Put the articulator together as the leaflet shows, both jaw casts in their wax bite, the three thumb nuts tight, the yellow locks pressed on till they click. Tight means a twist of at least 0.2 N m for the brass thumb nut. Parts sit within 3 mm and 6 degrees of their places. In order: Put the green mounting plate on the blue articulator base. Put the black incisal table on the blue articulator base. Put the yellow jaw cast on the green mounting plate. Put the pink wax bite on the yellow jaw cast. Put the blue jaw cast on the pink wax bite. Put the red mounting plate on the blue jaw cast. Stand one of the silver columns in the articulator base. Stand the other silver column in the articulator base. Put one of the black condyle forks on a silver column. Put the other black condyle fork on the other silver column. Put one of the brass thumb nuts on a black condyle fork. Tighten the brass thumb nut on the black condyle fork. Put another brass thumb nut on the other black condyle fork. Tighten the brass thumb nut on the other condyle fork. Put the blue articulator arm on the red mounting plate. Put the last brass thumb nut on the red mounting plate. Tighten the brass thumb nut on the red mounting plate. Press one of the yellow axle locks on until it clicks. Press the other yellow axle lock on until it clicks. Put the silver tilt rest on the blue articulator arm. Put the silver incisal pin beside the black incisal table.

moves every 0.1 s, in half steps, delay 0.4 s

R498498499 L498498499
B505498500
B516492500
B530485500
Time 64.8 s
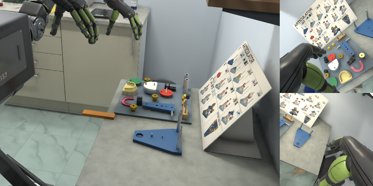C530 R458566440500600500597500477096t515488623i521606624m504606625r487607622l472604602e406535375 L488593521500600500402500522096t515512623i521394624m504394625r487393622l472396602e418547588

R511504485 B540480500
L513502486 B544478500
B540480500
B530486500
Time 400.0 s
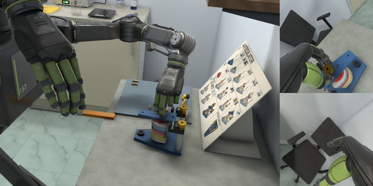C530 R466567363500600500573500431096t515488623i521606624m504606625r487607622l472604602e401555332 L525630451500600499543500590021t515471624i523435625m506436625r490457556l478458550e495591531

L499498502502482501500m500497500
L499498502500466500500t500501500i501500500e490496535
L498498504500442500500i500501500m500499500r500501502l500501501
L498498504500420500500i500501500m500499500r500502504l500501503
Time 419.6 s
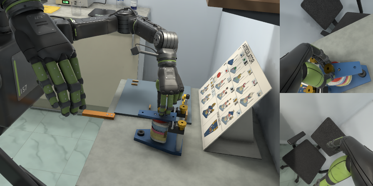C530 R466567363500600500573500431096t515488623i521606624m504606625r487607622l472604602e402556332 L525630451499600499485501599019t520470624i522434626m506438624r490460558l479459552e490585543

L491496500500524500500
Lt493467485r500498499
L493496501502504501500
hold
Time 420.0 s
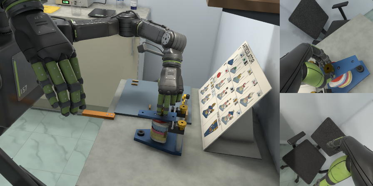C530 R466567363500600500573500431096t515488623i521606624m504606625r487607622l472604602e402556332 L525630451499600499511501599018t520469624i524435626m505438624r490459557l478458551e492587539

hold
L493496501500492500500t492467485
L493496501500482500500t497476491i498515495m500511496
L493496501500486500500t497491498i499505499m500504499
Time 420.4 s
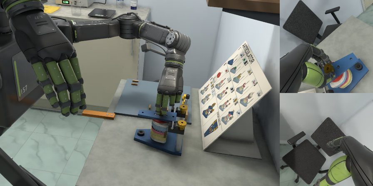C530 R466567363500600500573500431096t515488623i521606624m504606625r487607622l472604602e402556332 L525630451499600499520501598018t520469624i524435626m505438624r490457556l478458551e493588537

Lt501501500i500499500m500499500
Lt501503500i500497500m500497500
Lt501504500i500495500m500495500
Lt498508500i500493500m501492500r500502504l500502504
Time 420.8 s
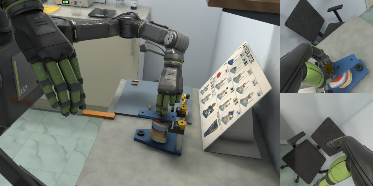C530 R466567363500600500573500431096t515488623i521606624m504606625r487607622l472604602e401556332 L525630451499600499514501599018t519469624i524435626m505437625r490457556l478458551e492588538

Lt496507500i500495500r500501503l500501503
Lt496504500i500498500m501497500r500502506l501502505
Lt497500500r500501504l500500503
Lm501500500r500500504l500500503
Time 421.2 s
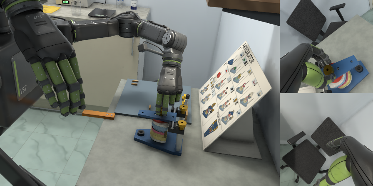C530 R466567363500600500573500431096t515488623i521606624m504606625r487607622l472604602e402556332 L524629451499600499512501599026t520473624i524432626m505434625r490457556l478458551e492588539

Lr500500502l500500502
Lr500500502
Lr500500502l501500501
Lr500500502l501500501
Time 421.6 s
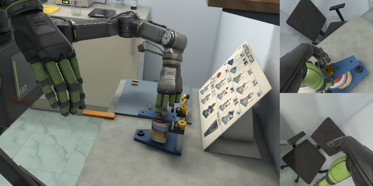C530 R466567363500600500573500431096t515488623i521606624m504606625r487607622l472604602e402556332 L524629451499600499512501599037t516479624i524427626m506428625r490459562l478460556e492588539

Lr500501501
L499494502r500501501l500501501
L499488502
L497480501
L497476501
L499478502e498482499
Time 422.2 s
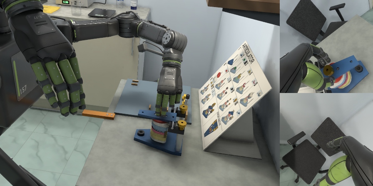C530 R466567363500600500573500431096t515488623i521606624m504606625r487607622l472604602e402556332 L524629451499600499512501599036t515479624i524427626m506428625r490459566l479460559e492588539

L499482502e502488496
Le501496498
hold
L498500504
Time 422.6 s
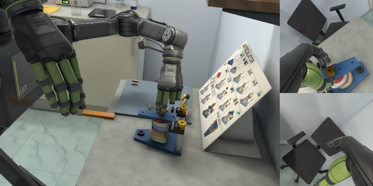C530 R466567363500600500573500431096t515488623i521606624m504606625r487607622l472604602e402556332 L524626451499600499512501599036t515479624i524427626m506428625r490460566l479461560e492586538

hold
hold
hold
Lt500501500i500499500m500501500
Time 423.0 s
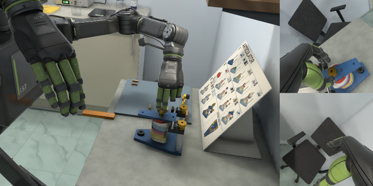C530 R466567363500600500573500431096t515488623i521606624m504606625r487607622l472604602e401556332 L525624451499600500512501599036t515479624i524427626m506428625r490460566l479461560e492584538

Lt500508501i499490501m499508496
Lt500520501i496478501m499525477
Lt500527500i494474499m499525462
Lt500525498i494479497m503515462
Li495489497m501505478
